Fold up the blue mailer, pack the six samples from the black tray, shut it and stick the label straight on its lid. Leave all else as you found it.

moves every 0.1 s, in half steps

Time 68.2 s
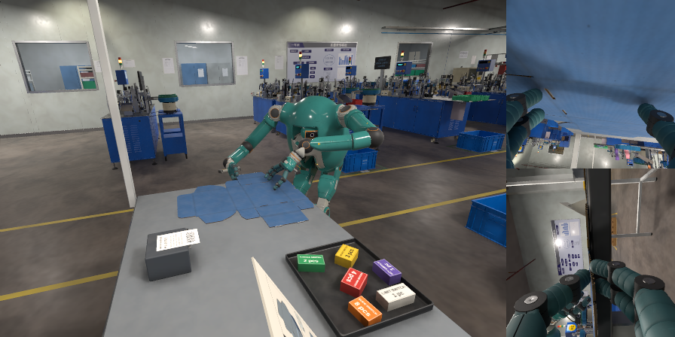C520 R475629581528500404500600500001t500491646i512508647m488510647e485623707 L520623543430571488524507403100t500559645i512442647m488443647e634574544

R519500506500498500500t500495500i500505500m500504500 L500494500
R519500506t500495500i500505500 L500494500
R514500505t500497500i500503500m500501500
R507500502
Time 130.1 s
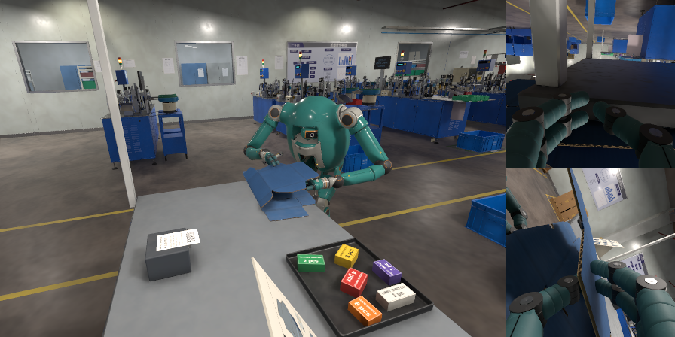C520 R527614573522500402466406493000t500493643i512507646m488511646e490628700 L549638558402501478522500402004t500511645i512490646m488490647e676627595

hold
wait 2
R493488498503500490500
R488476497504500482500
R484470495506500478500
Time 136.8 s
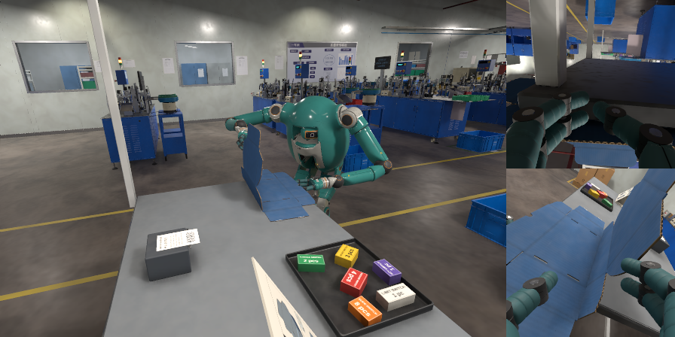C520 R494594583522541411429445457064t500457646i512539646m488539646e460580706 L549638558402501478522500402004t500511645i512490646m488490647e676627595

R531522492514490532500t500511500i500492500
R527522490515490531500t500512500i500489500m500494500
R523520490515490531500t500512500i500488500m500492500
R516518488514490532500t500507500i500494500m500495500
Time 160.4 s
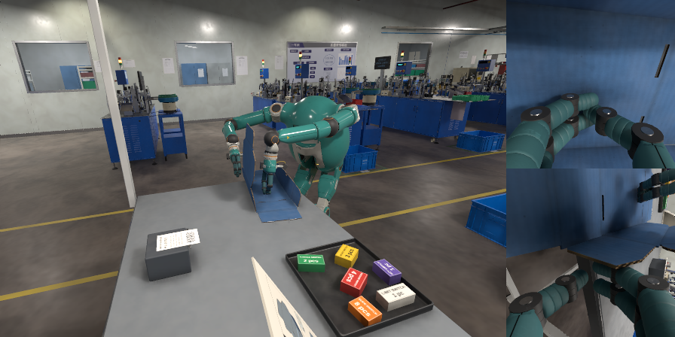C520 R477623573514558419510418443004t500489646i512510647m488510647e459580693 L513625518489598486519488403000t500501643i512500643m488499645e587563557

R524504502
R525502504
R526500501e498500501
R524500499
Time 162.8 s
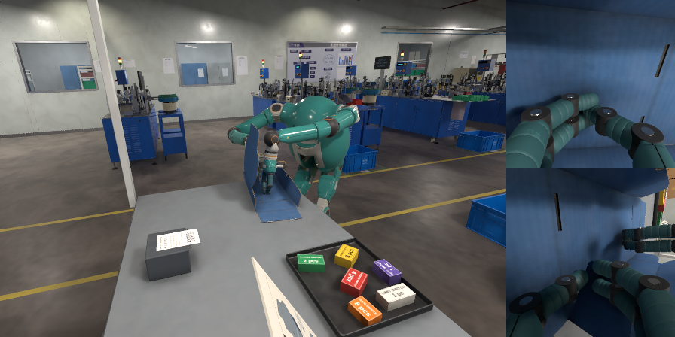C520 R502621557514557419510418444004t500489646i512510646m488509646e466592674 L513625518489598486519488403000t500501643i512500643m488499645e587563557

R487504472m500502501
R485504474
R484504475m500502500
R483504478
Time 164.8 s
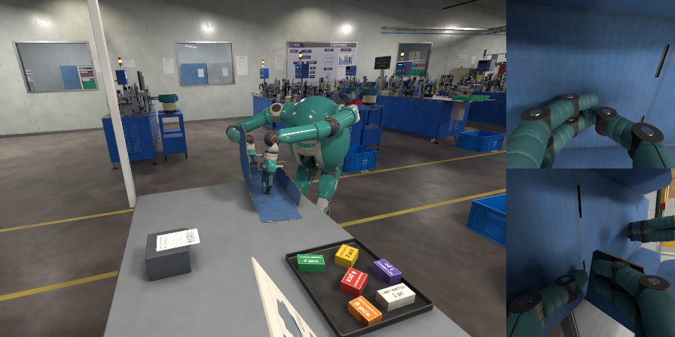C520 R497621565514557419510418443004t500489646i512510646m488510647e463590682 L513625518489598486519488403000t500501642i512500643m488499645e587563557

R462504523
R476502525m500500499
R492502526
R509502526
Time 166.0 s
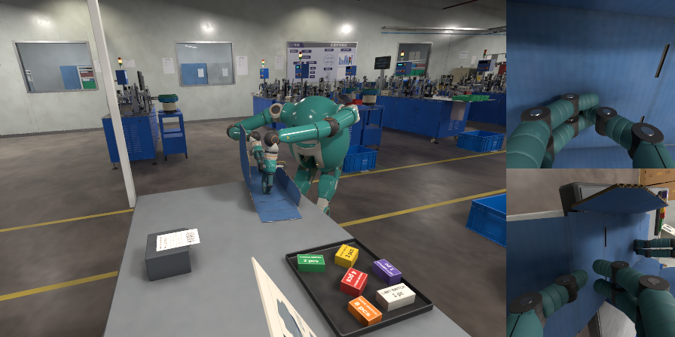C520 R509621584514557419510418443004t500489646i512510646m488510646e463592695 L513625518489598486519488403000t500501642i512500643m488499645e587563557

R536502521
R534502519
R536502518e504512499
R536502518
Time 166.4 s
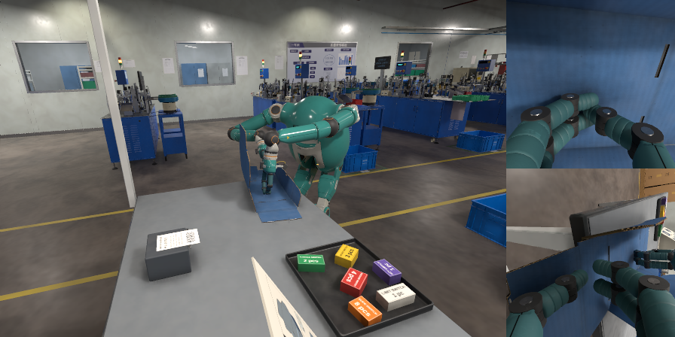C520 R517621588514557419510418443004t500489646i512510646m488510646e464595695 L513625518489598486519488403000t500501642i512500643m488499645e587563557

R534502515
R520502507
R506502501
hold
hold
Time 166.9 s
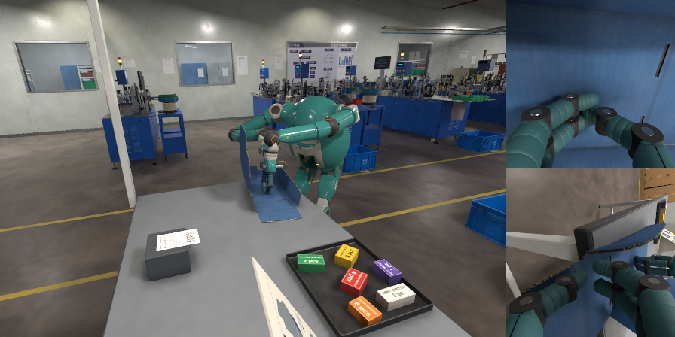C520 R521621590514557419510418443004t500489646i512510646m488510646e465597695 L513625518489598486519488403000t500501642i512500643m488499645e587563557

R516502501
R532502503
R537502503
R533502501
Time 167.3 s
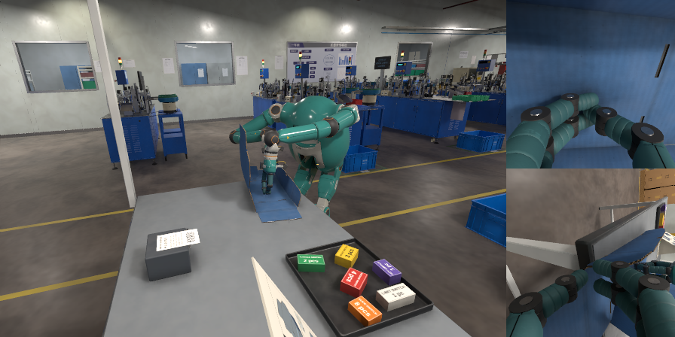C520 R526621591514557419510418443004t500489646i512510646m488510646e467601692 L513625518489598486519488403000t500501642i512500643m488499645e587563557

R527502500
R523502498499502498500
R515502494
R509504488500500500500
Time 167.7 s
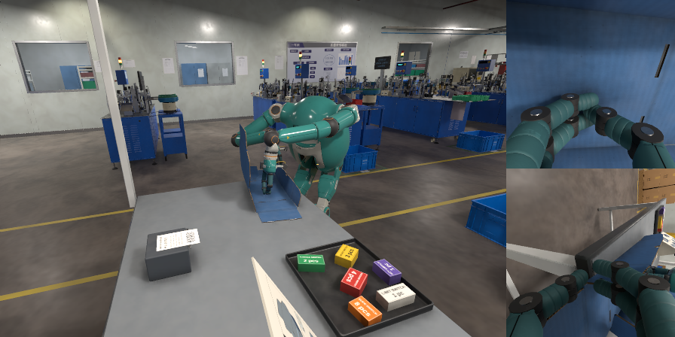C520 R532621591514557419509418444004t500489646i512510646m488510646e470606688 L513625518489598486519488403000t500501642i512500643m488499645e587563557

R503504478
R505504469
R506504468
R504504472
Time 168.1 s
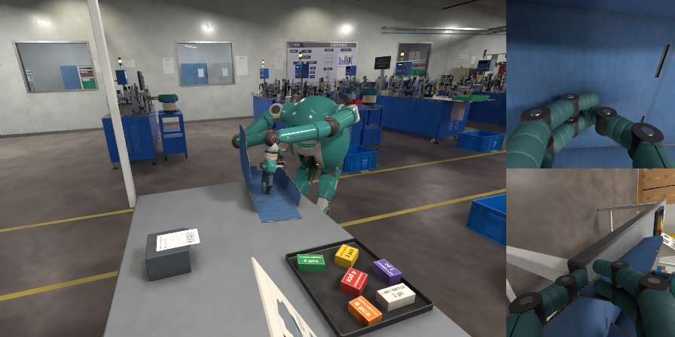C520 R533621586514557419509418444004t500489646i512510646m488510646e472607683 L513625518489598486519488403000t500501642i512500643m488499645e587563557

R495506476
R483510480
R475508484
R472504489
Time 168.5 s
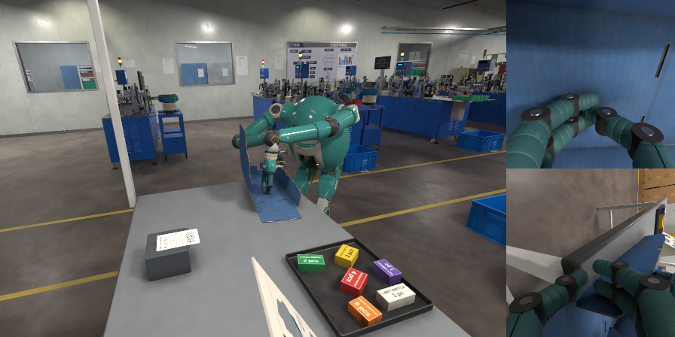C520 R531622582514557419509418444004t500489646i512510646m488510646e472606682 L513625518489598486519488403000t500501642i512500643m488499645e587563557

R470500493m500500501
R470500493
R470500490
R470500487m500499500
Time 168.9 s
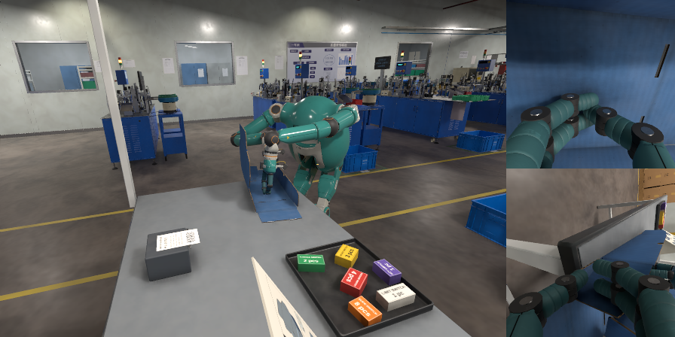C520 R525622581514557419509418444004t500489646i512510646m488510647e469603684 L513625518489598486519488403000t500501642i512500643m488499645e587563557

R472500483
R474500482e489480498
R477500480
R479500478
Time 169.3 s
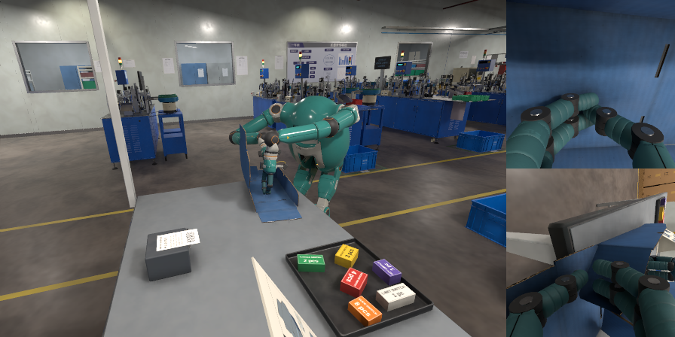C520 R520622578514557419509418444004t500489646i512510646m488509647e467599684 L513625518489598486519488403000t500501642i512500643m488499645e587563557

R481500474m500501500
R484500472
R487502472
R487502472m500502500
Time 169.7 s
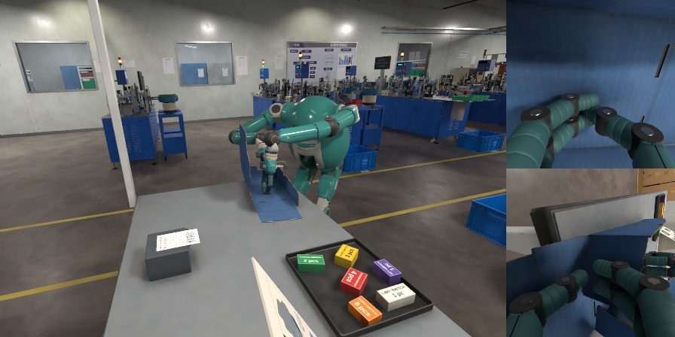C520 R516621573514557419509418444004t500489646i512510646m488509646e467598682 L513625518489598486519488403000t500501642i512500643m488499645e587563557

R487502472
R485502474
R482502473m500502501
R481502474m500502501
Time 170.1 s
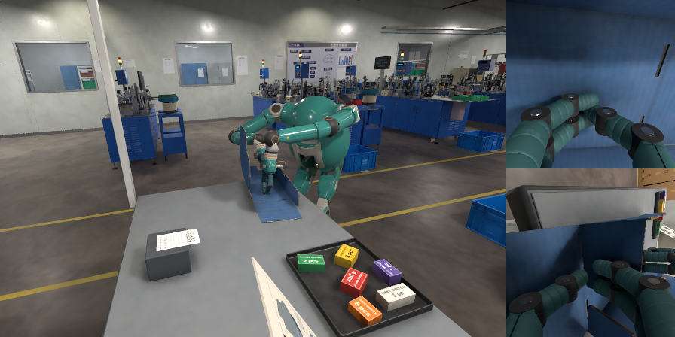C520 R513621567514557419509418444004t500489646i512510646m488509646e467597678 L513625518489598486519488403000t500501642i512500643m488499645e587563557

R482502473
R484502472i500500501m500500501
R494502472m500499500
R502500473i500501501
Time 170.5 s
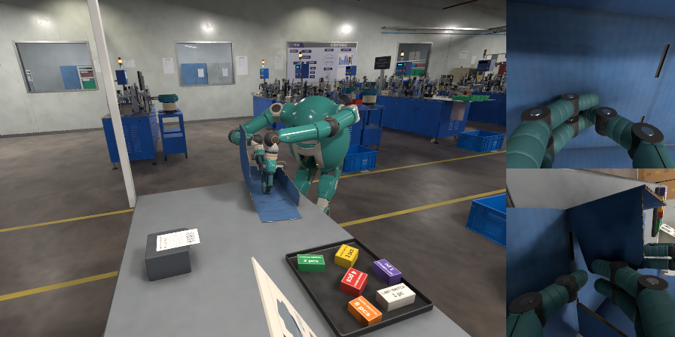C520 R511621562514557419509418444004t500489646i512509646m488511647e468596675 L513625518489598486519488403000t500501642i512500643m488499645e587563557

R510500473
R514502475
R516502475
R518502477i500502501
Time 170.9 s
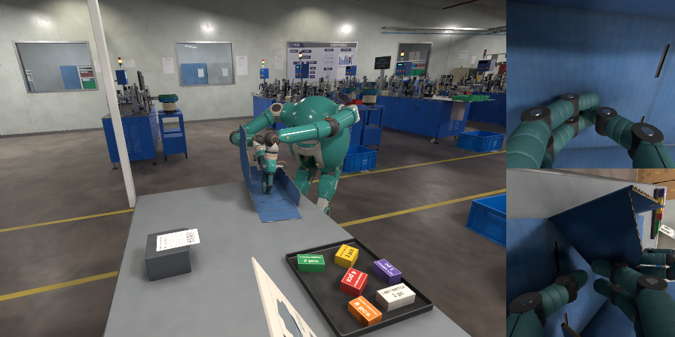C520 R514621557514557419509418444004t500489646i512509646m488510647e470597670 L513625518489598486519488403000t500501642i512500643m488499645e587563557

R522504479
R522504483
R514502489
hold
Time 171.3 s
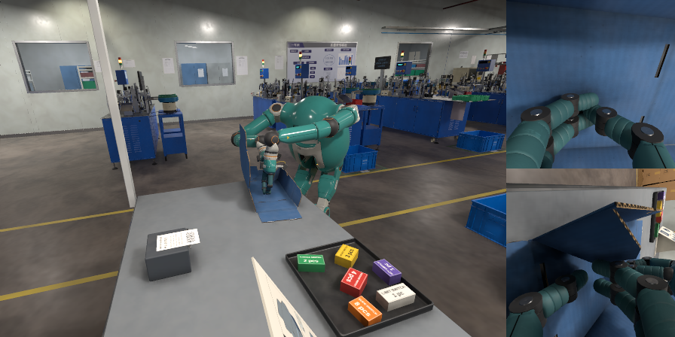C520 R518621554514557419509418444004t500489646i512510647m488510647e473599665 L513625518489598486519488403000t500501642i512500643m488499645e587563557

Ri500502500
hold
hold
hold
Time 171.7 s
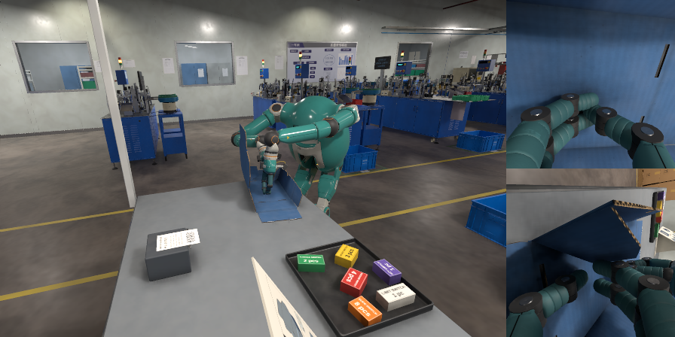C520 R518621554514557419509418444004t500489646i512511647m488510647e473599665 L513625518489598486519488403000t500501642i512500643m488499645e587563557

hold
R480504507
R466504521503500500500
R465504531e474482539
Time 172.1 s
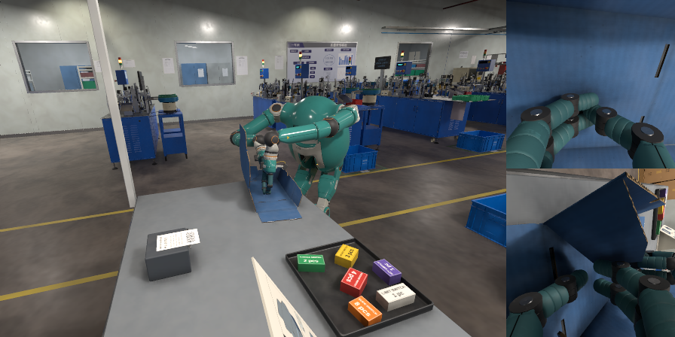C520 R514621557514557419510418443005t500489646i512511647m488510647e471598668 L513625518489598486519488403000t500501642i512500643m488499645e587563557

R475504536
R489506538i500499500
R502504536
R516504535
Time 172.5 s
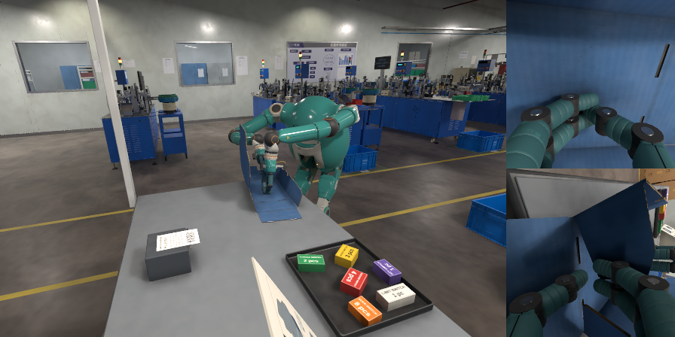C520 R512621566514558419510418443004t500489646i512510647m488510647e467596677 L513625518489598486519488403000t500501642i512500643m488499645e587563557

R526504535
R523504538
R511502539
R494500539
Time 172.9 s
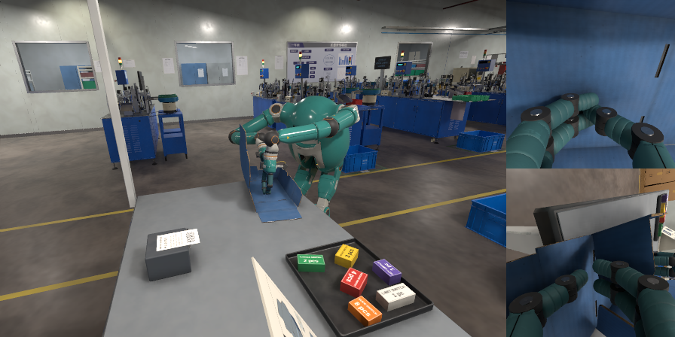C520 R517621575514558419510418443004t500489646i512510647m488510647e467598682 L513625518489598486519488403000t500501642i512500643m488499645e587563557

R480498537
R473496538
R471496539
R471496539
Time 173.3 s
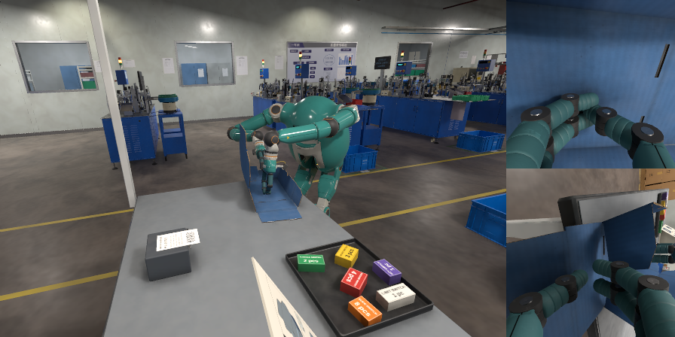C520 R511620584514558419510418443004t500489646i512510647m488510647e464594693 L513625518489598486519488403000t500501642i512500643m488499645e587563557

R474498539
R474500539
R477502540e491462552
R477502540
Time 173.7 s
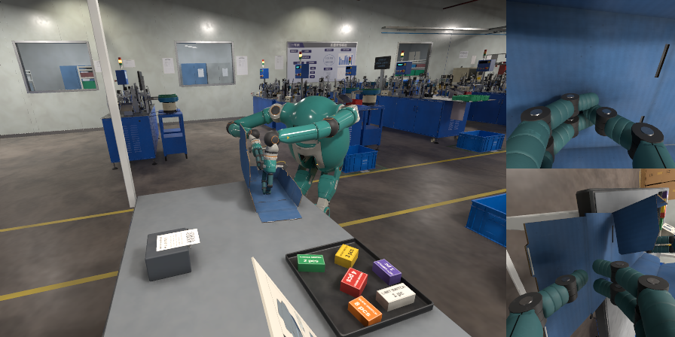C520 R506620593514558419510418443004t500489646i512510647m488510647e462587704 L513625518489598486519488403000t500501642i512500643m488499645e587563557

R477502540
R480502540
R480500540
R478500541
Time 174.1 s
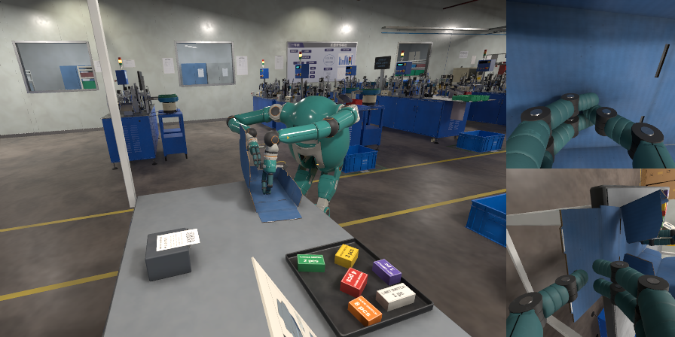C520 R502619603514558419510418443004t500489646i512510647m488510647e461578715 L513625518489598486519488403000t500501642i512500643m488499645e587563557

R481502539
R487502522
hold
R498502497
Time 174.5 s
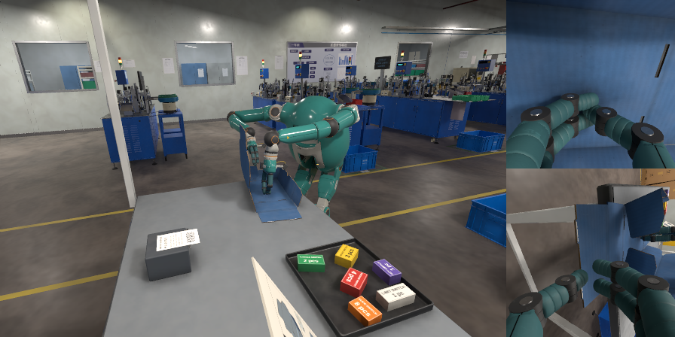C520 R500619607514558419510418443004t500489646i512510647m488510647e462572721 L513625518489598486519488403000t500501642i512500643m488499645e587563557

hold
R499504498500500500500t500498500i500502500m500502500
R500510503494500499500
R500518507488500497500t500497500i500503500m500504500
R501530512479498496500t500496500i500505500m500505500
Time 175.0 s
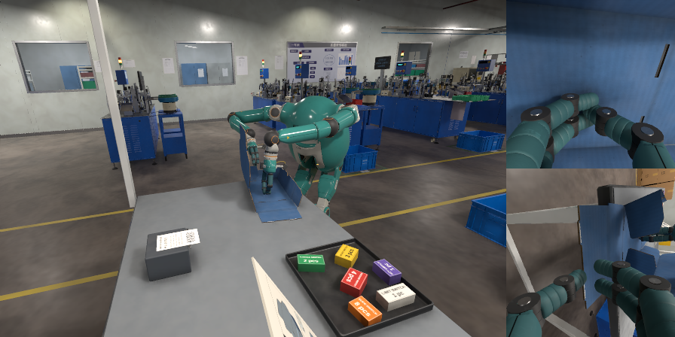C520 R500621608514554417509416447008t500487646i512512647m488512647e463574724 L513625518489598486519488403000t500501642i512500643m488499645e587563557

R501540512474498495500i500503500m500503500
R500546510471500494500t500493500i500507500m500507500
R499548506469500495500t500497500i500503500m500503500
R498552501469500495500t500490500i500510500m500510500 L502526496
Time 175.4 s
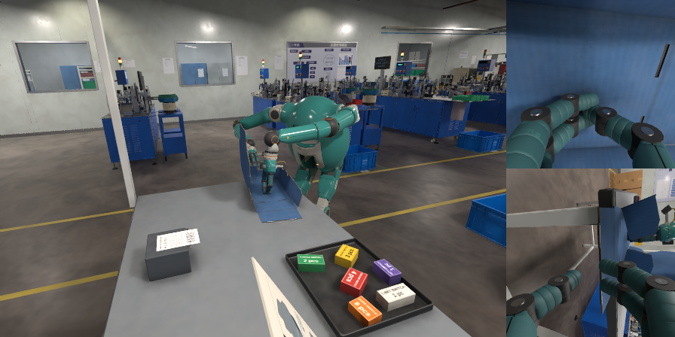C520 R500630610517535408506406466020t500481646i512518647m488518647e473592734 L513625518489598486519488403000t500501642i512500643m488499645e587563557

R499556496471502494500t500497500i500503500m500503500
R500562487471502494500t500490500i500510500m500510500
R503562480472500496500t500498500i500503500m500503500
R504552475472500496500t500490500i500510500m500510500
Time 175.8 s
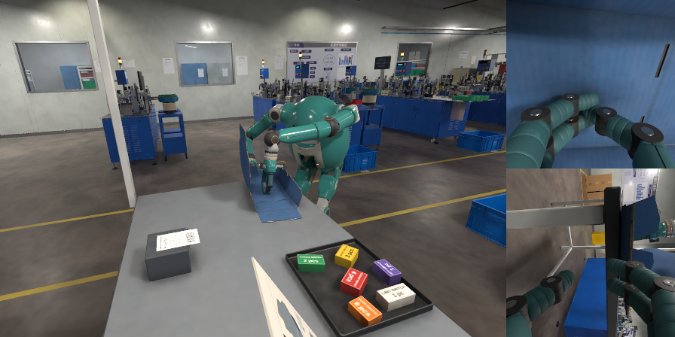C520 R501642609517513402502401487035t500473646i512525647m488525647e487612737 L513625518489598486519488403000t500501642i512500643m488499645e587563557

R503536470474500495500t500488500i500513500m500513500
R505518464485500496500
R508504457
R506500458
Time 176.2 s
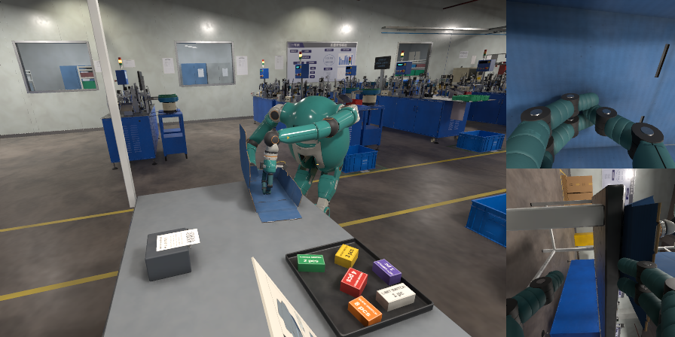C520 R502646601518500402500400500058t500462646i512537647m488537647e493622730 L513625518489598486519488403000t500501642i512500643m488499645e587563557

R503500468
R501500482
R500500493500500500500
hold
hold
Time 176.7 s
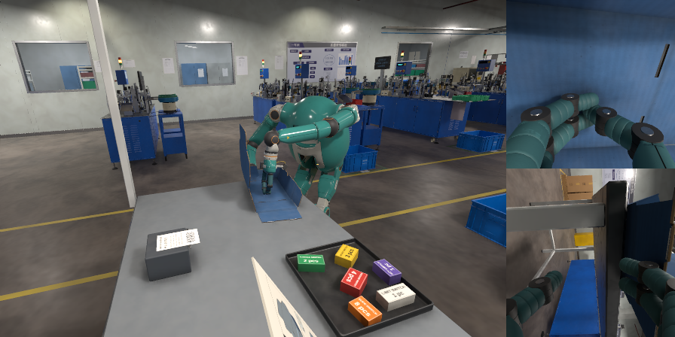C520 R503645597518500402500400500059t500461646i512538647m488538647e493624726 L513625518489598486519488403000t500501642i512500643m488499645e587563557

hold
R498490494
R496478491502502499500
R496472491
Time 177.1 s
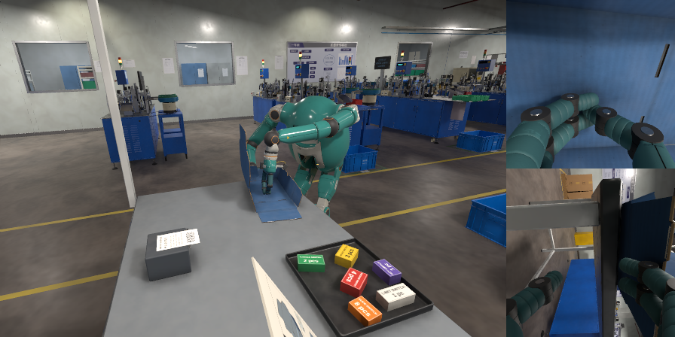C520 R503642596517500401500400500059t500461646i512538647m488538647e492623726 L513625518489598486519488403000t500501642i512500643m488499645e587563557

R499472496
R499472498
R499470498
R498470494
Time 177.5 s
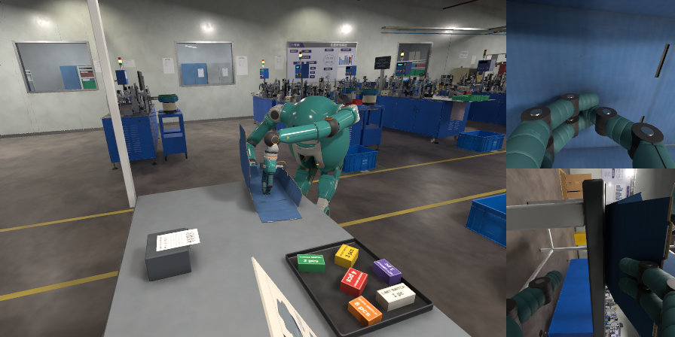C520 R503635596517500401500400499059t500461646i512538647m488538647e490621727 L513625518489598486519488403000t500501642i512500643m488499645e587563557

R498472491
R498472491
R500472490
R500470487m500500499
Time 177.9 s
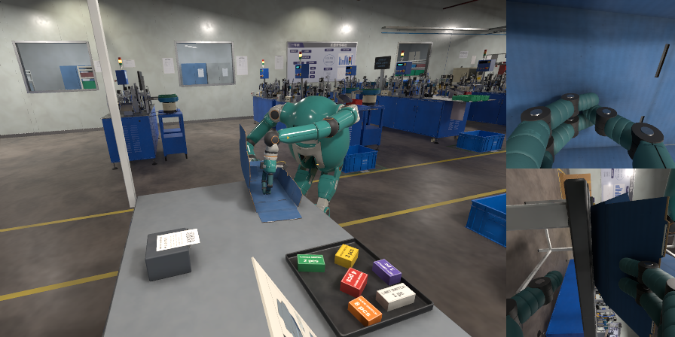C520 R503629595517501401500400499059t500461646i512538647m488538647e488619726 L513625518489598486519488403000t500501642i512500643m488499645e587563557

R500472487
R500474487
R501474484
R501474482i500501499
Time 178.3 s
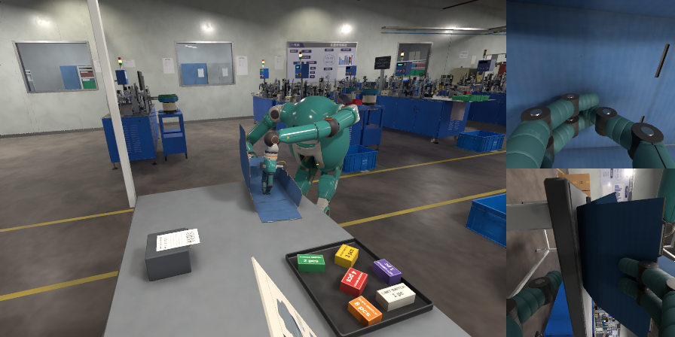C520 R503623592517500401500400500059t500461646i512537647m488537646e485618724 L513625518489598486519488403000t500501642i512500643m488499645e587563557

R501476482
R500476480m500501501
R502476479
R503478478
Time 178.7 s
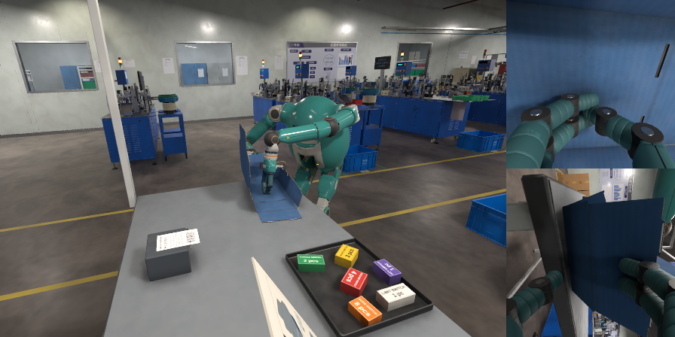C520 R504617588517500401500400500059t500461646i512538646m488537647e483617720 L513625518489598486519488403000t500501642i512500643m488499645e587563557

R502480476i500501501
R501482474i500500501
R501484474m500502500
R502484473m500502500
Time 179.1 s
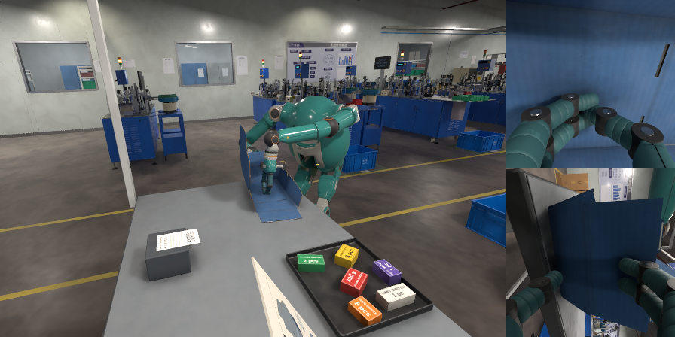C520 R504613584517500401500400500059t500461646i512538647m488537647e481617715 L513625518489598486519488403000t500501642i512500643m488499645e587563557

R502484473
R504484472m500502500
R503486470
R503488470
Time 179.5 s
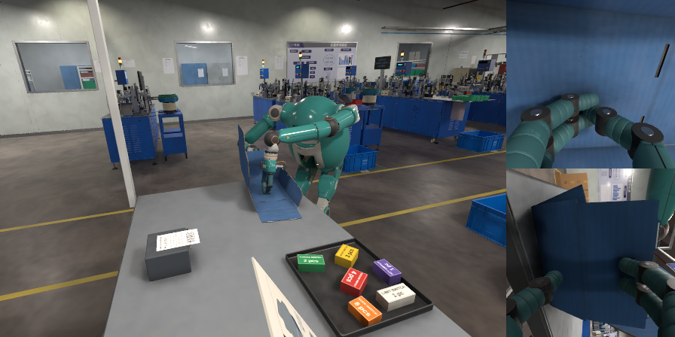C520 R505609578517500401500400500059t500461646i512538647m488538647e479617709 L513625518489598486519488403000t500501642i512500643m488499645e587563557

R503490470m500502500
R505490469m500502500
R503492468
R502494469
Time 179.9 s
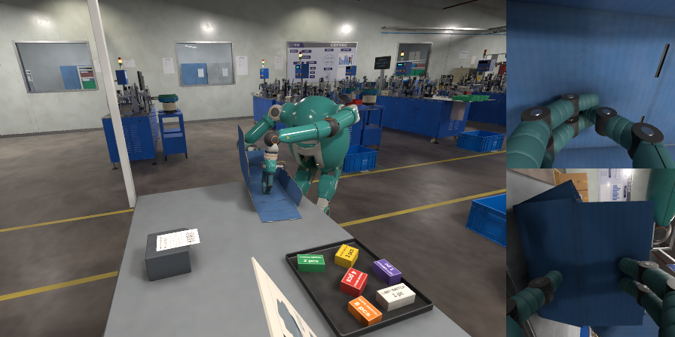C520 R506607572517500401500400500060t500461646i512538647m488539647e479617702 L513625518489598486519488403000t500501642i512500643m488499645e587563557

R503496468
R505496466
R503498468m500499500
R502500479
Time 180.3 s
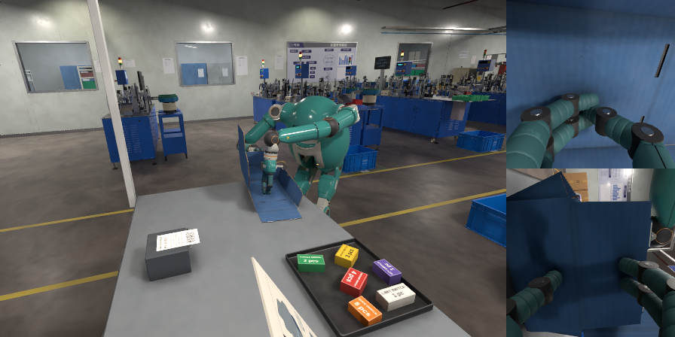C520 R508606566517500401500400500060t500461646i512538647m488539647e479617695 L513625518489598486519488403000t500501642i512500643m488499645e587563557

hold
hold
Rt500500499
hold
hold
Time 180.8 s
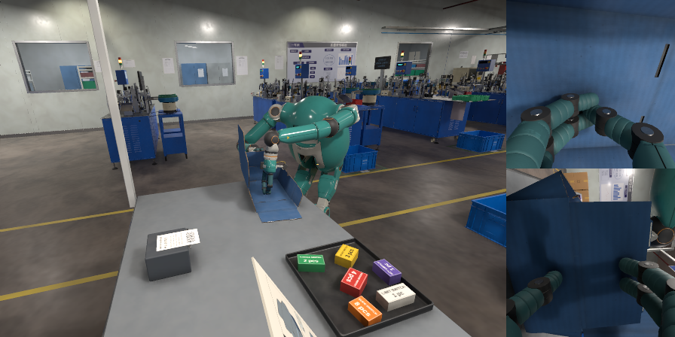C520 R508606566517501401500400499060t500461645i512538647m488539647e479617695 L513625518489598486519488403000t500501642i512500643m488499645e587563557

hold
R501498494508500501500t500499500i500501500e478476491
R500496493517500502500t500498501m500501500e462454483
R498496491521500504500i500502500e460446480
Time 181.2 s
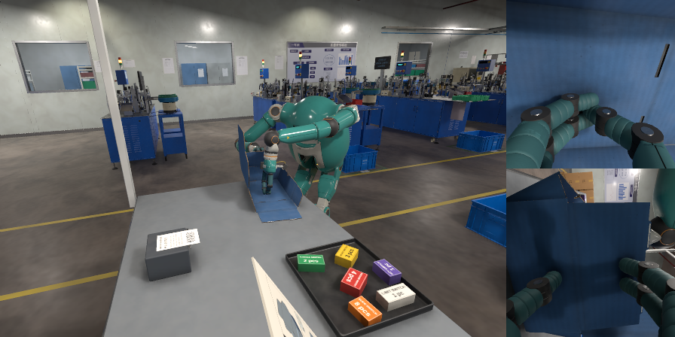C520 R508605566517507402501400494061t500460645i512538647m488539647e475612693 L513625518489598486519488403000t500501642i512500643m488499645e587563557

R501498492522498503500i500502500e465446476
R500498490522498503500i500502500
R502500489522500503500i500502500m500501500
R502500489522500503500i500501500 L500528497
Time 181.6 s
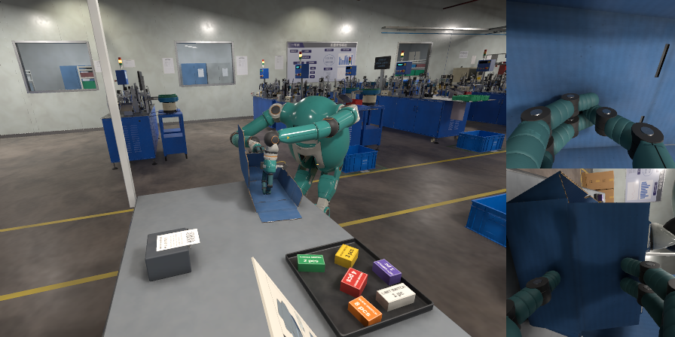C520 R508605564517522404504403478063t500459646i512540647m488539647e468602688 L513625518489598486519488403000t500501642i512500643m488499645e587563557

R500500490524500505500i500501500m500502500
R499502488524500505500
R499502486522500503500
R499504486522500503500
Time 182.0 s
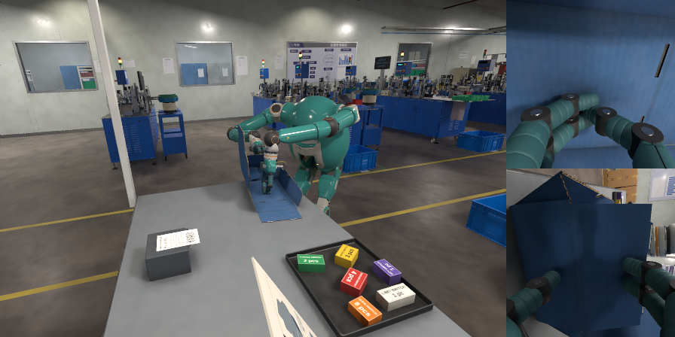C520 R509605563516538409507407463065t500459646i512541647m488541646e464592681 L513625518489598486519488403000t500501642i512500643m488499645e587563557

R500504487522500503500
R500504487524500505500
R500506487524500505500
R500506487524502505500m500499500
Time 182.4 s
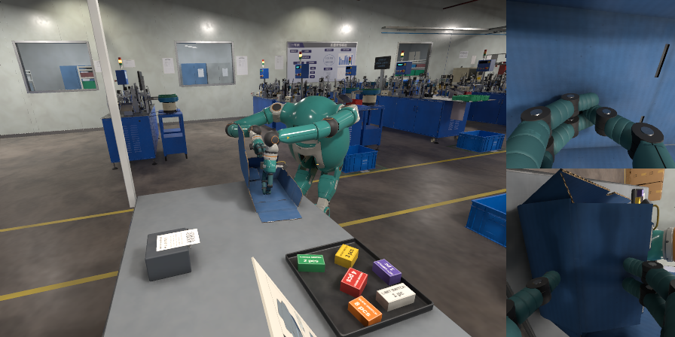C520 R509605561514553416510415448066t500459646i512542647m488542646e463584674 L513625518489598486519488403000t500501642i512500643m488499645e587563557

R500506487524502505500i500498500
R500506487522502503500
R500508487522502503500i500499500
R500508487522502506500i500497500m500499500
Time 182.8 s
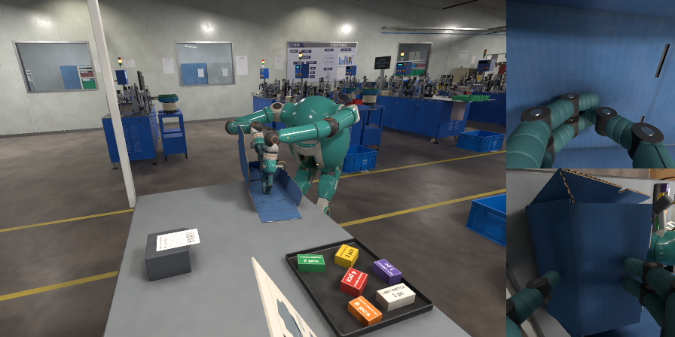C520 R509606560511566425511425435066t500459646i512542646m488541646e464578666 L513625518489598486519488403000t500501642i512500643m488499645e587563557

R500508487522502506500i500499500
R499508488524502505500t500504499i500497500m500497500
R500508490524502505500t500508499i500494500m500495500
R500510490522502506500t500512498i500491499m500491499
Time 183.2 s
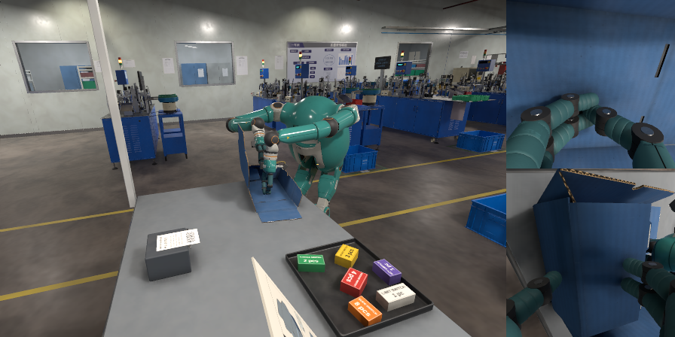C520 R509607558507577437513436424061t500462645i512541646m488540647e467574658 L513625518489598486519488403000t500501642i512500643m488499645e587563557

R500510490522500506500t500498500i500497500m500498500
R500510490524500505500i500498500
R498514491525502506500t500494501i500497501e520476463
R498514491523502508500e521476462
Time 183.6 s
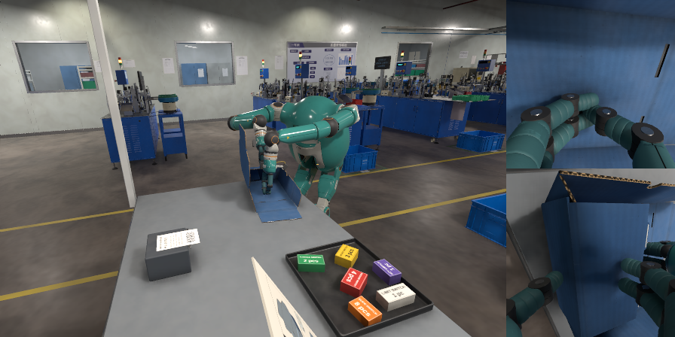C520 R510608557503586450515450415060t500461645i512539646m488537646e470569650 L513625518489598485519488403000t500501642i512500643m488499645e587563557

R498516491522502506500t500501501i500496501m500499501
R498520491524502505500t500504500i500498501m500497500
R498522491525500506500t500508499i500495500m500494499
R498528491526500508500t500513498i500491500m500490499
